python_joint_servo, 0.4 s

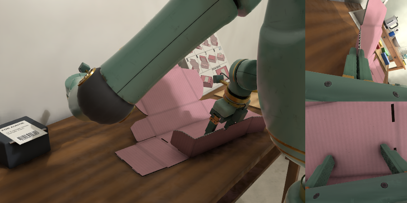R joints 8 -3 -52 98 20 -103 71, 332 42 18, 35 8 -93, 22 -97 0, 89. L joints 21 46 -30 79 141 -52 -38, 513 247 126, 50 -81 -30, -54 -56 62, 2. Torso joints 390. Base. Camera -317 619 463, 81 -44 -38, -48 -88 0
right.servo_j([0.137, -0.054, -0.911, 1.703, 0.345, -1.805, 1.237])
right.gripper.move(0.089)
left.servo_j([0.360, 0.795, -0.531, 1.374, 2.469, -0.900, -0.656])
left.gripper.move(0.002)
torso.move(0.390)
base.move(0.000, 0.000, 0.000)

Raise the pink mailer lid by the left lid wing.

right.servo_j([0.144, -0.047, -0.918, 1.667, 0.347, -1.771, 1.232])
left.servo_j([0.319, 0.786, -0.474, 1.383, 2.518, -0.965, -0.745])
left.gripper.move(0.000)
